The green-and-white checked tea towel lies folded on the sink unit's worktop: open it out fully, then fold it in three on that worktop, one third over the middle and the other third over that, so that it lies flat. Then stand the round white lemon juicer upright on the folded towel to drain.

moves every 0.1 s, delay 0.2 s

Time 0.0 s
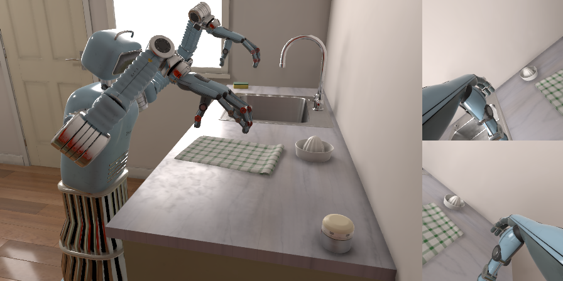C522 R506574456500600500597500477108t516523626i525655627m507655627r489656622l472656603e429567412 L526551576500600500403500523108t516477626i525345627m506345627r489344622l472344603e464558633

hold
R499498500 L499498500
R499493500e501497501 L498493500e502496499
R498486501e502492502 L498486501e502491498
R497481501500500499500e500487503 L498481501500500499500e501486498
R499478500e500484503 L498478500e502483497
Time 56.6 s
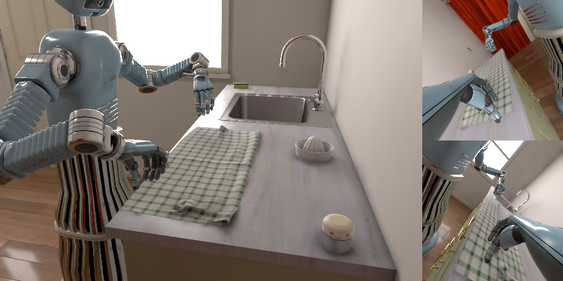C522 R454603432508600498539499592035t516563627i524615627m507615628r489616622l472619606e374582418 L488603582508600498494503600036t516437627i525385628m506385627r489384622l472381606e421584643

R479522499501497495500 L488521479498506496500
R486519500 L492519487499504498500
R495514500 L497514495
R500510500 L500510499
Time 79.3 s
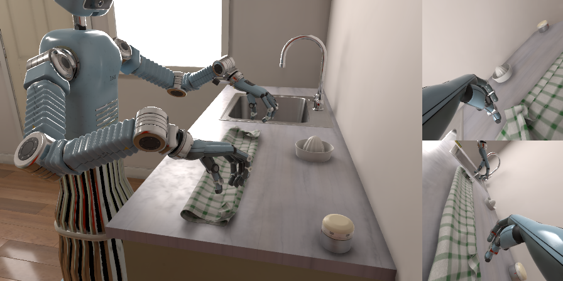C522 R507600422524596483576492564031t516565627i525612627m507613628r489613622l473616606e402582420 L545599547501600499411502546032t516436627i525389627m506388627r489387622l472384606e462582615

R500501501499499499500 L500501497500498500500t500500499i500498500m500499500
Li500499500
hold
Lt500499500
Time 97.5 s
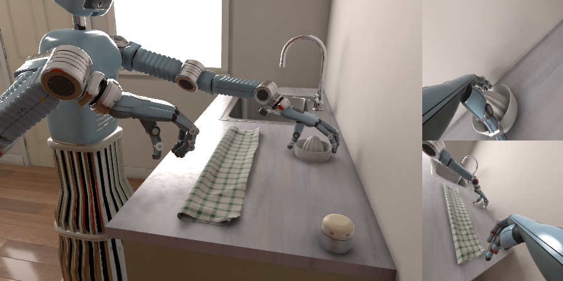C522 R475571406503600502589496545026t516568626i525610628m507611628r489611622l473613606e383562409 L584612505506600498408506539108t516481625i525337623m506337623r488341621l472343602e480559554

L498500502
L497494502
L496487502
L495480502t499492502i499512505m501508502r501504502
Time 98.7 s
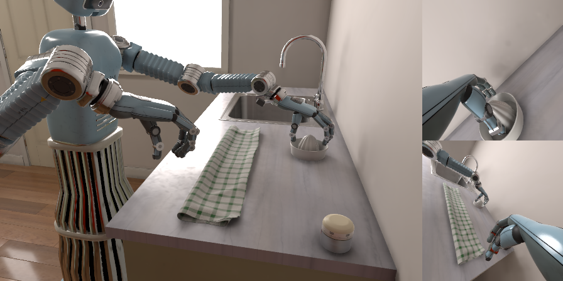C522 R476571405503600502589497545026t516568626i525610628m507611628r489611622l473613606e383562409 L581604506506600498408506539092t516466629i525358628m507356627r488354623l472351607e481564563

L500497500t500510498i500486499m500487500r500491500l500493498
L500493500500499500500t500521494i500475492m500477494r500481494l499481487
L500490501500497500500t501522491i500476490m500479493r500481493l499483485
L500491501500493500500m500485491r500483492
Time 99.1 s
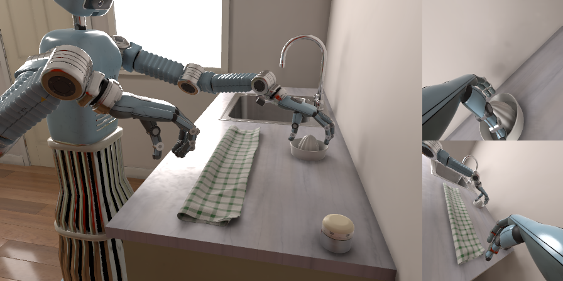C522 R476571405503600502589497545026t516568626i525610628m507611628r489611622l473613606e383562409 L581602506506600498408506538108t516476627i525344626m507344626r488346621l472343602e481564563

L500493501500490500500t500507495m500493495r500490495l500496495
L500495501500489501500
L500496501500489501500
L500497501500489501500
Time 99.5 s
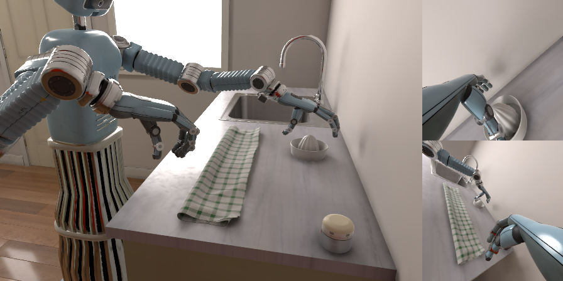C522 R476571405503600502589497545026t516568626i525610628m507611628r489611622l473613606e383562409 L582599507505600499403505525108t516491619i525330618m507330618r488329613l471333591e481562561

L501497501500489500500
L501497501501489500500
L500498501501489501500
L500497501500489501500
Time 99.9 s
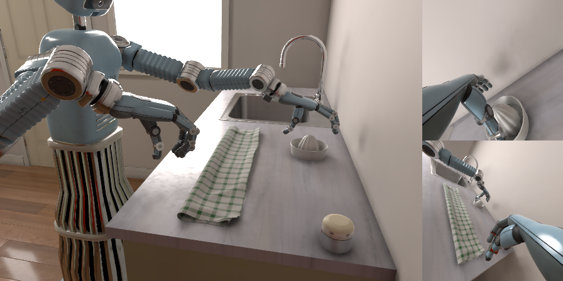C522 R476571405503600502589497545026t516568626i525610628m507611628r489611622l473613606e383562409 L582598507504600499400504508108t516491619i525330618m507330618r488329613l472333590e481559555

L501498501500490500500
L500499501501493500500
L500499500501495500500
hold
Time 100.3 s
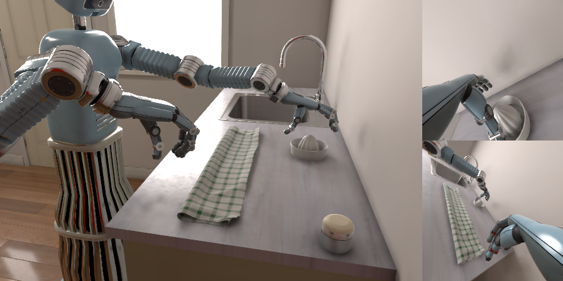C522 R476571405503600502589497545026t516568626i525610628m507611628r489611622l473613606e383562409 L582597508503600500400503493108t516491619i525330618m507330618r488329613l472333590e480554548

hold
hold
hold
hold
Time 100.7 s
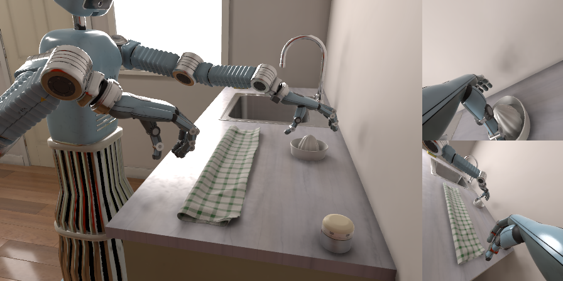C522 R476571405503600502589497545026t516568626i525610628m507611628r489611622l473613606e383562409 L582597507504600501400504491108t516491619i525330618m507330618r488329613l472333590e479552546

L499499501
R500499501e501501499 L500498501e502506505
R500498501e502503498 Le504509506
Re502505498 Le505513507
Re503506498 Le505515507
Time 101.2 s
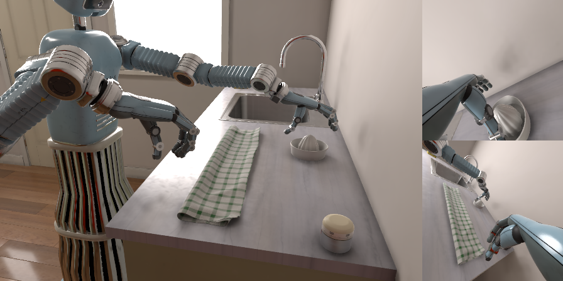C522 R476571406503600502589497545026t516568626i525610628m507611628r489611622l473613606e384563409 L582597508504600501400504491108t516491619i525330618m507330618r488329613l472333590e480554548

R499498500e504507497 L499498501e506517507
Re504507497 Le506518506
Re504508497 Le506517505
Re505508497 Le507516504
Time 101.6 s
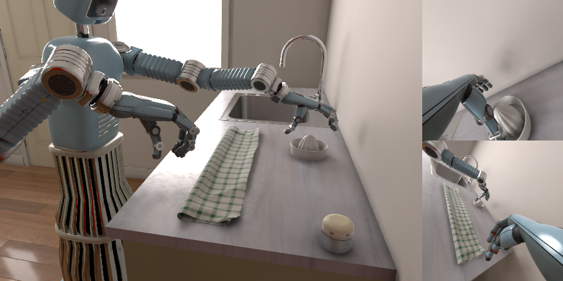C522 R476570405503600502589496545026t516568626i525610628m507611628r489611622l473613606e385566408 L582597508504600501400504491108t516491619i525330618m507330618r488329613l472333590e483562551

R500500500e505508497 L500500500e507515503
Re504506498 Le506513502
Re503505498 Le505510502
L500499500
